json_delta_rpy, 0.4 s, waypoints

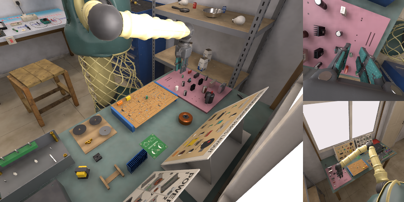R 611 -265 86, 0 -1 -100, -84 54 0, 27. Base. Camera 644 -1177 629, -18 71 -68, 97 24 0

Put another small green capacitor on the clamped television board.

{"arm": {"position": {"x": 10.8, "y": 16.2, "z": -26.2}, "rotation": {"roll": 0.3, "pitch": -0.3, "yaw": 0.0}}}
